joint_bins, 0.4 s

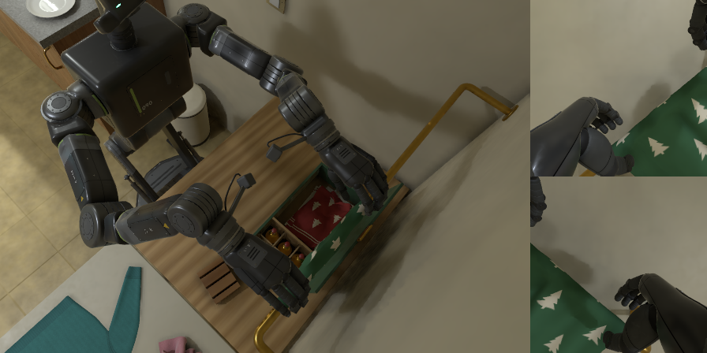R joints 90 22 -41 69 34 -71 20, 702 -194 1383, 57 0 -82, 82 11 56, 50, tips 15 15 124, 21 80 125, 4 80 126, -13 79 121, -28 81 110. L joints 94 4 -45 60 23 -72 30, 701 32 1383, 56 -1 -83, -82 12 -56, 50, tips 15 -15 124, 21 -79 126, 4 -80 126, -13 -80 122, -28 -82 109. Torso joints 381. Base. Camera 694 -314 2052, -23 35 -91, 75 66 7

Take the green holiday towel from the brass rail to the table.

125 127 127 126 127 132 128 134 128 128 128 128 128 128 128 128 128 128 128 128 128 128 128 126 127 127 125 127 132 128 133 128 128 128 128 128 128 128 128 128 128 128 128 128 128 128 128 128 128 128
